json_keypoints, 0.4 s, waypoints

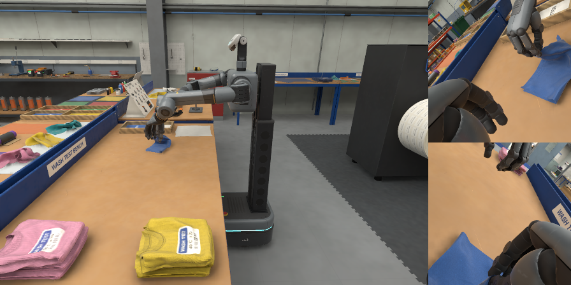R 584 188 84, 2 6 -100, 37 93 7, 0, tips 17 45 121, 24 57 125, 6 55 124, -13 50 121. L 546 437 144, 6 -6 -100, -71 70 -9, 36, tips 17 -21 123, 26 -73 125, 6 -73 124, -15 -73 121. Base. Camera 300 1761 606, -4 -94 -35, -100 4 1
{"right": {"points": [580.9, 180.5, 203.5, 580.2, 179.0, 83.1, 587.6, 197.5, 84.5], "thumb": [17.4, 45.0, 121.0], "index": [24.3, 56.7, 125.2], "middle": [5.6, 55.4, 123.8], "ring": [-12.8, 49.5, 120.9]}, "left": {"points": [538.7, 443.7, 263.7, 526.4, 456.3, 141.7, 566.4, 417.1, 146.6], "thumb": [16.9, -20.7, 123.1], "index": [25.9, -73.3, 124.5], "middle": [5.6, -73.3, 124.3], "ring": [-15.0, -73.4, 120.8]}, "base": [0.0, 0.0, 0.000]}

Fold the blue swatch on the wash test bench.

{"right": {"points": [578.3, 174.0, 203.3, 577.9, 172.7, 82.9, 585.3, 191.2, 84.4], "thumb": [21.4, 69.7, 108.0], "index": [22.4, 38.0, 116.2], "middle": [5.6, 46.6, 119.5], "ring": [-13.0, 50.3, 120.9]}, "left": {"points": [538.7, 442.8, 263.9, 526.4, 455.7, 142.0, 566.2, 417.0, 146.7], "thumb": [16.9, -20.4, 123.1], "index": [26.4, -73.3, 124.5], "middle": [5.6, -73.4, 124.3], "ring": [-15.4, -73.4, 120.7]}, "base": [0.0, 0.0, -0.001]}
